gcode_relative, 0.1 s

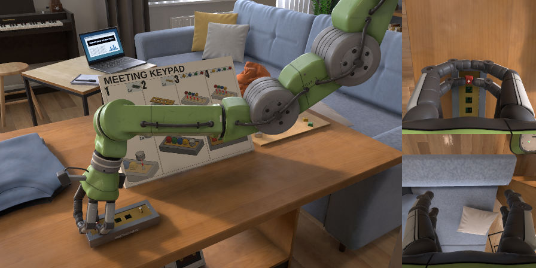R 387 -734 207, 0 0 -100, 0 100 0, 126, tips 18 -74 147, 18 74 147, -18 74 147, -18 -74 147. L 287 716 27, 1 36 -93, 100 -4 0, 0, tips 18 7 130, 18 -4 129, -18 -13 129, -18 13 129. Base. Camera -362 841 574, 75 -48 -46, -53 -85 1

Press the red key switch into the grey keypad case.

T2 G91 G1 X0.5 Y-0.2 Z-0.3 A0.0 B0.0 C0.0 S0.2
